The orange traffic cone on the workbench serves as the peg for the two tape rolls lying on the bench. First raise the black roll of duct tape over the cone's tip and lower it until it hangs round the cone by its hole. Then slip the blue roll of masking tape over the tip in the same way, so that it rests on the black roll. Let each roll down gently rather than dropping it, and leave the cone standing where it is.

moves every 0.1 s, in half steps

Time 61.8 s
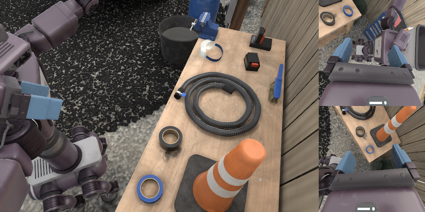C555 R445580307571564530564460434094e405603224 L436573409502558419412462470094e408617490

L500500500500500500497
L507512495500498500500
L519530490503494500491
L534556482506490500500
L546576477508486499492
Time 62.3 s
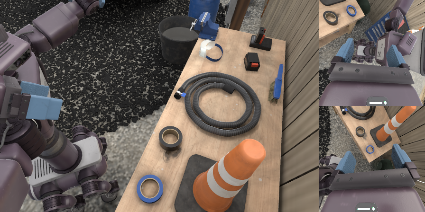C555 R445580307571564530564460434094e405603224 L441581406506561421414463465079e409619490

L553590472511484499500
L557594470513484498494
L559594469510484498500
L559596469510484498493
L557596470511482499500
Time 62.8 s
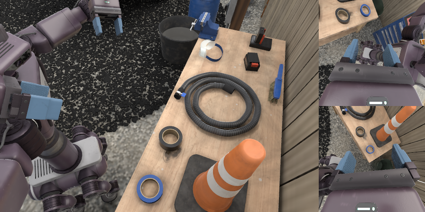C555 R445580307571564530564460434094e405603224 L456606398518568429419468450065e411628490

L557596470511482499494
L556596469511482499500
L557596470510482498494
L557594470511482496500
L557596470513482498500
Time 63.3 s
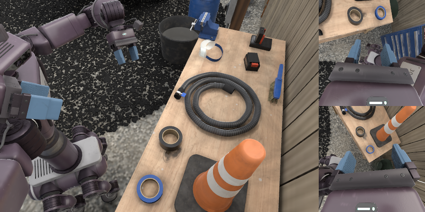C555 R445580307571564530564460434094e405603224 L470630390529574439428475435053e416635486

L557594470511482499500
L557594470510482498500
L559596472510482498500
L557596470511484499500
L559596469511482499500
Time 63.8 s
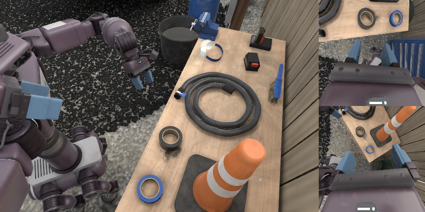C555 R445580307571564530564460434094e405603224 L485655383538579452438482423053e423642477

L559594469510482498500
L557594470511482496500
L558594473513482498500
L557596470511482499500
L557596470511482499500
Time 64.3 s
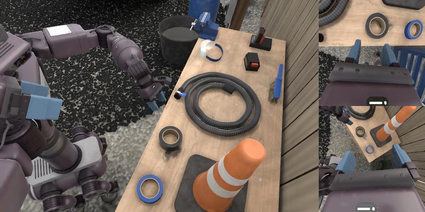C555 R445580307571564530564460434094e405603224 L500680375545582466451491413053e431650464

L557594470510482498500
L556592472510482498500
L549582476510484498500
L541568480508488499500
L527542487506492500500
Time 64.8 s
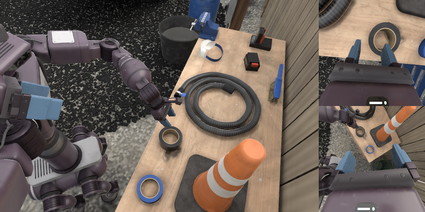C555 R445580307571564530564460434094e405603224 L512701368550584479462499408053e436659448

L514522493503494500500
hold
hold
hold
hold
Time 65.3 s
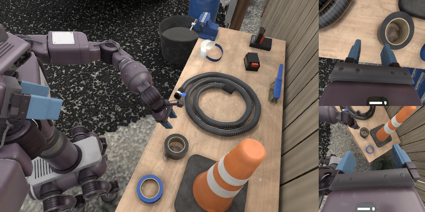C555 R445580307571564530564460434094e405603224 L513702368550584480464500407053e436660445

hold
hold
L512502486
L523506470
L536510449
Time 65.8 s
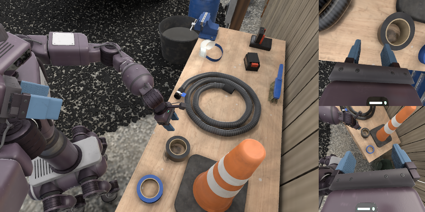C555 R445580307571564530564460434094e405603224 L516703364550584480464500407053e437660441

L543514444
L537520450
L527528465
L514538481
L505542494
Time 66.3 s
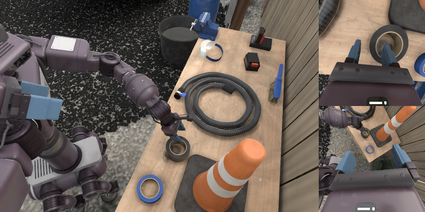C555 R445580307571564530564460434094e405603224 L524710354550584480464500407053e439661424

L502542501
L500536500
L499528502
hold
L503504503500500497460
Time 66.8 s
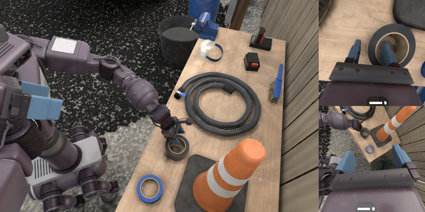C555 R445580307571564530564460434094e405603224 L524716354550584480464499407053e438665422

L502498501501500498460
L500498500500500500460
hold
L500500500
hold
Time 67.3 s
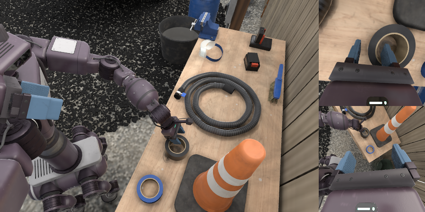C555 R445580307571564530564460434094e405603224 L524716354550584480464500407049e438665422

hold
L500500500500500500460
L500502500500500500471
hold
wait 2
R518510510506502502500 L500480500
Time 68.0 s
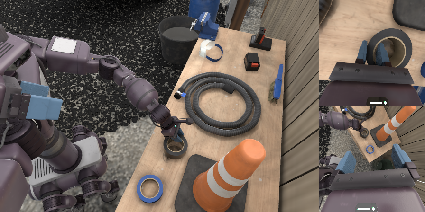C555 R445580307571564530564460434094e405603224 L524716354551584480464500407025e438665422

R540520521512502505496 L502458501
R561532534518504510500 L503432503
R575540541522506511492 L499424507
R584546549528506514500 L499416510
R586550550529506515496 L503420515500498500500
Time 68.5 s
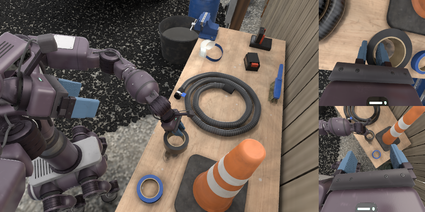C555 R461588315567564538564477427086e409602226 L523700356551584481464500407025e440657427

R586552550534508516500 L503420518
R585554552535510517496 L502422523500498500500
R582556555540510518500 L501422527497496500500
R581558556544510519496 L502426531
R576560555549512523500 L503428534500496500500
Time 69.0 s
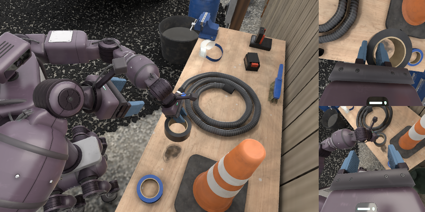C555 R482602329560559554559513420075e421602229 L524680362551584481466500406025e441647433

R572560557550512525500 L504426535500496500500
R565562556553512524500 L503428537500496500500
R558560552554514526500 L503428539500496500500
R549558547554514526500 L501430538500496500500
R542554544554512526503 L501428538500496500500
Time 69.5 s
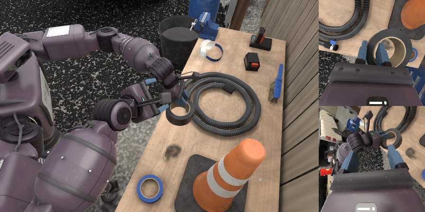C555 R499617342556542571542560432075e434606232 L525662372552584484470500405025e440636440

R531550537549512523500 L503436534499496502500
R524542534543512521500 L504440532
R516538530540510518496 L501448527500496500500
R512534526538508520500e533542507 L501450527
R510534522537508519500e535556509 L500452524500498500500
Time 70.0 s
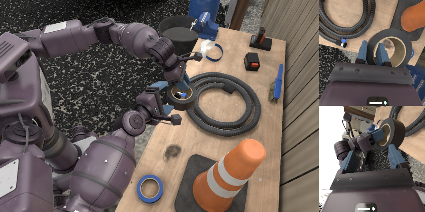C555 R505628351556523580523588458074e444615235 L525647379553584485472501404025e439628443

R510534522537508519500e536574504 L502452525499498502500
R509536526541510520500e542604510 L502452525497496500500
R508536525543510521500e539634513 L503454524
R504534522541510520500e531650516 L501472517500498500500
R503524515534508516500e519640521 L501484508
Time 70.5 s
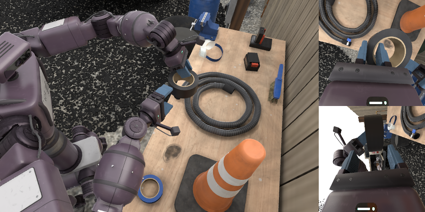C555 R507637357560505580505599491074e453642237 L526636385553584486474500403025e438623445

R499516507521506510500e508598518
R500506503e502552510 L500496500
Re502518504
R499500502 L498498499
hold
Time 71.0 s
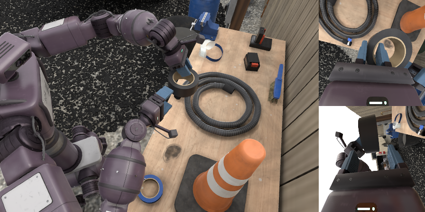C555 R507639358562500579500600500074e454656240 L526635385553584486474500403025e438622445

hold
R509498511500500500503e511514515
R520496520500500500494e521528528
R526498531e528536538
R528500532500500500492e530538542
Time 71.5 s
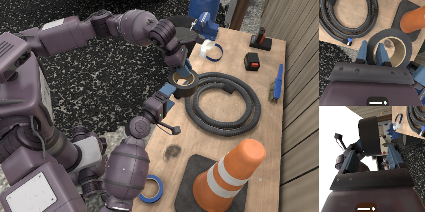C555 R511639361562500579500600500074e458661244 L526636385553584486475500403025e438622445

R525498532e527538542
R522498527e521536540
R511498515e510524525
R503500505e503510508
R500500500
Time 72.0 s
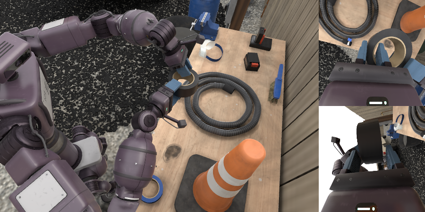C555 R515638367562500579500600500066e463668252 L526636385553584486475500403025e438622445

R500502500500500500460
R500500500500500500460
R500500500500500500460
R498500499500500500460
R498500499500500500460
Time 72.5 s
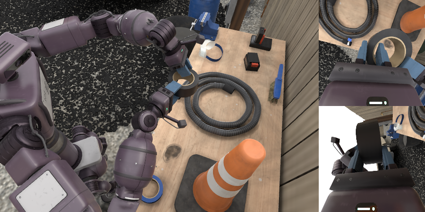C555 R515638367562500579500600500048e463668252 L526636385553584486474500403025e438622445

R500498500500500500490
R500498500500500500490
R500500500500500500490
hold
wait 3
L500500500500500500523
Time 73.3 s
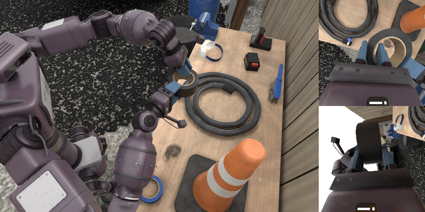C555 R515638367562500579500600500048e463668252 L526636385553584486475500403025e438622445

hold
hold
hold
hold
hold
L497484500
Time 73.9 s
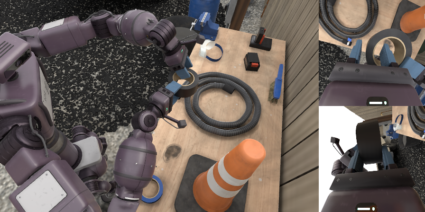C555 R515639367562501579500600499048e463667252 L526636385553584486475500403048e438622445

L493456502
L480434511498498499503
L460430531500494497500
R501490493501502498500 L441446553500488494508
R507476477501506498500e494504495 L429470571500484494500
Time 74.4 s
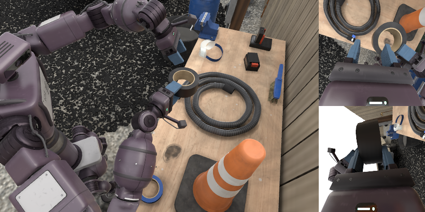C555 R515637366562500578500600499048e462667252 L516621393556582489480500402056e434615452

R512456455500512500500e489510491 L421490577500484494507
R518438436500518500500e487498484 L418494580500484494500e450512597
R520424425501520498500e485472471 L416492579500484494505
R521420418501522498500e481450460 L416494579500482494500
R522420416501522498500e478440458 L418494580500482494505
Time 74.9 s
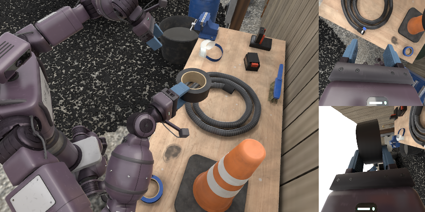C555 R520621348574501567500600499048e459662245 L496619413562579497495500400072e421617476

R522420416501522498500e476438461 L418494580500482494500
R523422415501522498500e473440464 L419494578500484494505
R526422412501522498500e471442467 L421494577500484494500
R530430410500522500500e471450470 L430496569500486494503
R537440405500522500500e471458475 L445496555501488496500
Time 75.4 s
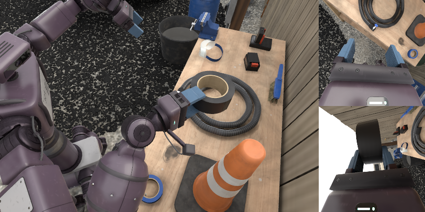C555 R526602325585501552499600499048e451646236 L476618432566575506509500400080e403618495

R545454402501522498500e471476475 L464500535501492498500
R552466400500520497500e474486481 L485500514500496500500
R558482399501518498500e479498485 L496502502
R561492402501518498500e484502488
R556502414500516500500e490506494
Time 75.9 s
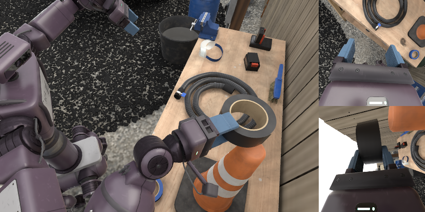C555 R540596299593500537500600500048e445642231 L473618435566574507511500401080e398618498

R547502430500512500500e491506495
R531504452501508498500e497506497
R515504476 L499502502
R507502495
R500494500
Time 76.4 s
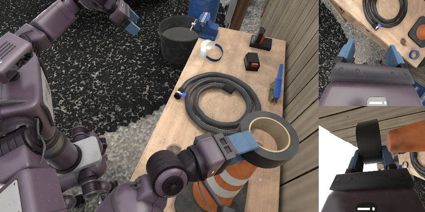C555 R546597291595501533499600500048e444643230 L474618436566575507511500401080e398618498

hold
hold
hold
hold
R497496500500500497500
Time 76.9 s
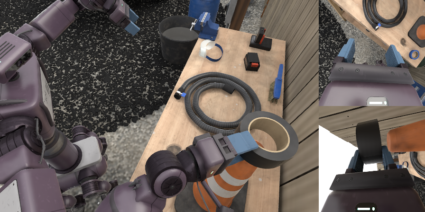C555 R546597291595500533499600500048e444643230 L473618435566574507511500401080e398618498

R497494500
hold
hold
hold
hold
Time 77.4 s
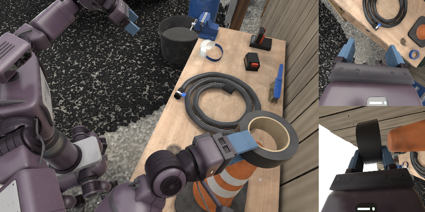C555 R545597291595500533500600500048e444643230 L473618435566574508511500401080e398618498

R497522500
R497546500
R498566499e490554497
R500568497
R498570499
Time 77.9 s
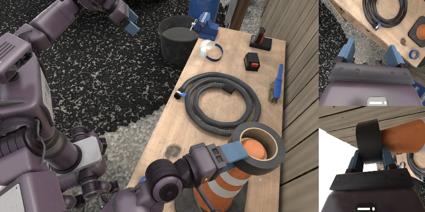C555 R545610291595500532500600500048e442653230 L473618435566574507511500401080e398618498

R499566502
R499554502e487542502
R499540502
R498526499
R500524500500500500520
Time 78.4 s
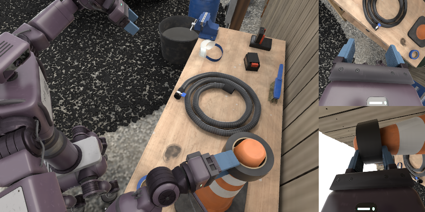C555 R545622291595500532500600500048e440663231 L473617435566574507511500401080e398617498

hold
R500504503
hold
hold
hold
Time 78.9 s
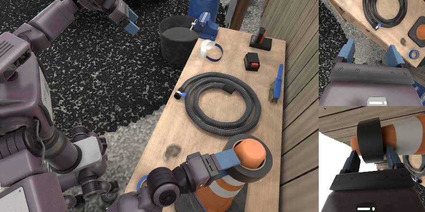C555 R545623291595500532500600500068e440665231 L473618435566574507511500401080e398618498

hold
hold
R478500492
R453502484e461506477
R423506476499498502500 L498500499
R409514477495498503495
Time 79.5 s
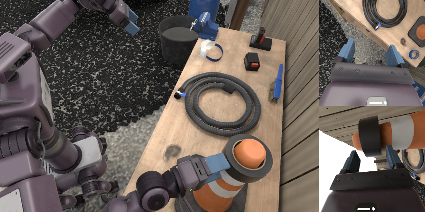C555 R536624288594500533500600499068e433666227 L473618435566574507511500401080e398618498

R410542488485496508500e418514466
R420570505475492510489e421502469
R438590520469490515500e437488472 L500500500
R451598529466488515495e455488482
R460598534464488517500e469478484
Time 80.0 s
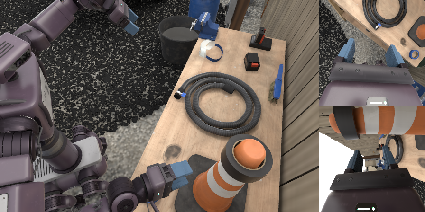C555 R518641290591517537491597478052e415667221 L473618435566575507511500401080e398618498

R461594533466488515494e478472486
R462592528464488517500e486468488
R467586527464488517500e492464488
R466580524464490517500e502460491
R468576522466490515500e510460495
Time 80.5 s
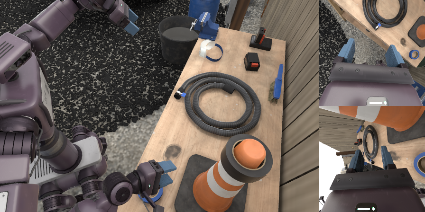C555 R509664297583541536481583448046e412659218 L473618435566574508511500401080e398618498

R472568521466488515500e517450496
R473564516464488517500
R476558516464490517500
R476554516466490515500
R476554516466488515500e548434515
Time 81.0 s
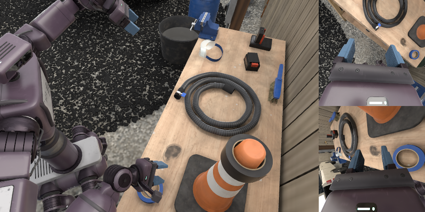C555 R502680302573562528478560423046e419647218 L473618436566574508511500401080e398618498

R477554514466488515500e552422519
R480550511469490515500
R481546510471492515500
R482540508473492513500
R482538508474492512500e537516516
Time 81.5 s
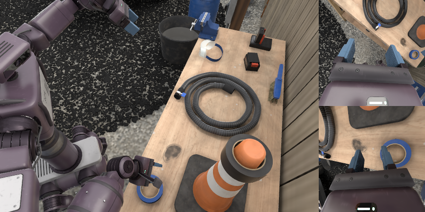C555 R497693306562577514479534408046e432631224 L473618436566574508511500401080e398618498

R481538507474492512500e528560511 Le500498500
R481544510473492513500e531576513
R480546511470490514500
R480542514470490514500
R482534511475492510500
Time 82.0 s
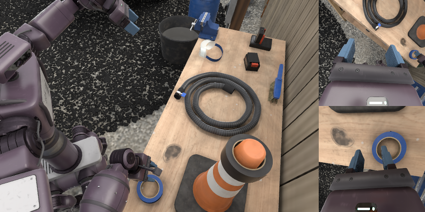C555 R492704308553585498484507402046e440648228 L473618436566574508511500401080e398617498

R489524506485496508500
R496512502493498505500
hold
hold
hold
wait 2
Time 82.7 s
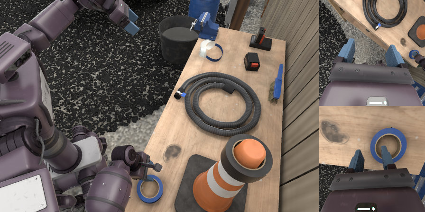C555 R490707309549587493486500401046e442653230 L473618435566574508511500401080e398617498

R498502499
hold
hold
hold
R508514499
R515530497
